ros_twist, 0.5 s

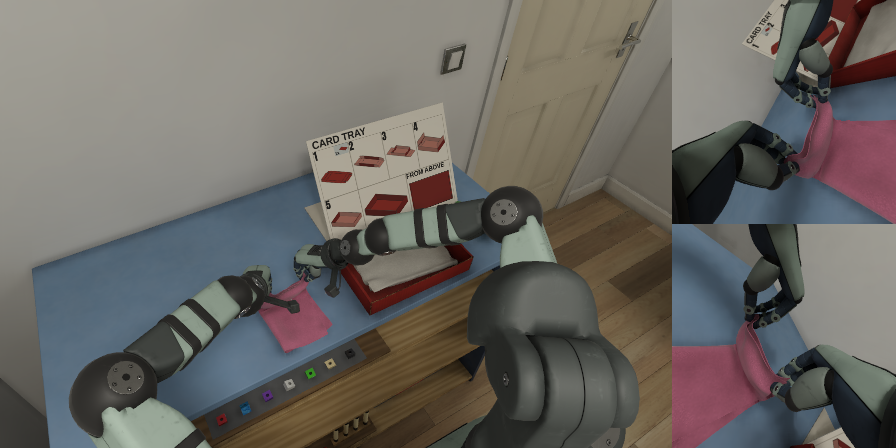R 597 -44 105, 12 7 -99, 84 52 14, 0, tips 14 38 102, 16 49 105, 3 47 105, -11 43 102. L 593 58 112, 13 -5 -99, -90 41 -14, 0, tips 13 -33 103, 20 -44 105, 3 -44 105, -11 -39 102. Base. Camera 8 190 911, 63 -33 -71, -46 -89 0

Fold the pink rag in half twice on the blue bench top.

right_twist: {linear: {x: -0.029, y: 0.005, z: 0.076}, angular: {x: -0.01, y: 0.01, z: -0.02}}
right_gripper: {position: 0.000}
right_thumb: {thumb_x: 0.000, thumb_y: 0.000, thumb_z: 0.000}
right_index: {index_x: 0.000, index_y: 0.000, index_z: 0.000}
right_middle: {middle_x: 0.000, middle_y: 0.000, middle_z: 0.000}
right_ring: {ring_x: 0.000, ring_y: 0.000, ring_z: 0.000}
left_twist: {linear: {x: -0.025, y: 0.002, z: 0.079}, angular: {x: 0.01, y: 0.04, z: -0.02}}
left_gripper: {position: 0.000}
left_thumb: {thumb_x: 0.000, thumb_y: 0.000, thumb_z: 0.000}
left_index: {index_x: 0.000, index_y: 0.000, index_z: 0.000}
left_middle: {middle_x: 0.000, middle_y: 0.000, middle_z: 0.000}
left_ring: {ring_x: 0.000, ring_y: 0.000, ring_z: 0.000}
cmd_vel: {linear: {x: 0.000, y: 0.000}, angular: {z: 0.000}}
